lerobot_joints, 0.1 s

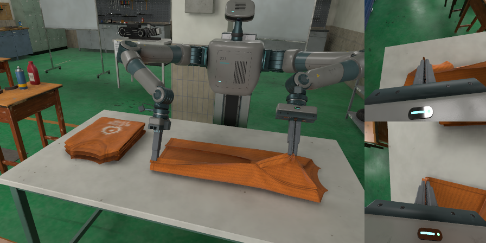R joints 102 38 -119 99 -109 57 -20, 725 -233 59, 40 -1 -91, -91 0 -40, 4. L joints 105 50 -109 111 58 -63 72, 731 277 183, 64 0 -76, 0 -100 0, 3. Torso joints 655. Base. Camera 1552 116 627, -88 -25 -41, -28 96 1
{"right_j1.pos": 101.6, "right_j2.pos": 37.6, "right_j3.pos": -119.0, "right_j4.pos": 99.0, "right_j5.pos": -108.6, "right_j6.pos": 56.6, "right_j7.pos": -20.2, "right_grip.pos": 3, "left_j1.pos": 105.1, "left_j2.pos": 49.7, "left_j3.pos": -108.7, "left_j4.pos": 111.3, "left_j5.pos": 57.7, "left_j6.pos": -62.9, "left_j7.pos": 72.3, "left_grip.pos": 3, "t1.pos": 655.2, "forward.pos": 0.0, "left.pos": 0.0, "turn_left.pos": 0.0}

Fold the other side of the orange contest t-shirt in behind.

{"right_j1.pos": 101.1, "right_j2.pos": 39.1, "right_j3.pos": -119.6, "right_j4.pos": 104.1, "right_j5.pos": -117.5, "right_j6.pos": 56.4, "right_j7.pos": -12.7, "right_grip.pos": 1, "left_j1.pos": 104.1, "left_j2.pos": 52.7, "left_j3.pos": -109.5, "left_j4.pos": 119.0, "left_j5.pos": 51.3, "left_j6.pos": -64.9, "left_j7.pos": 78.1, "left_grip.pos": 1, "t1.pos": 654.7, "forward.pos": 0.1, "left.pos": 0.1, "turn_left.pos": 0.0}
